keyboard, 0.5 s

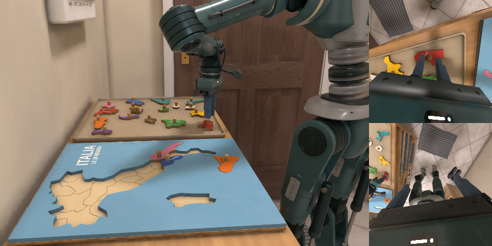R 381 -10 1339, 0 100 0, 81 0 59, 110. L 82 322 1056, -1 100 0, -41 0 -91, 27. Base. Camera 375, 0 32 95, 100 0 0

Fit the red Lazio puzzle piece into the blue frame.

L> f12 s1 l1
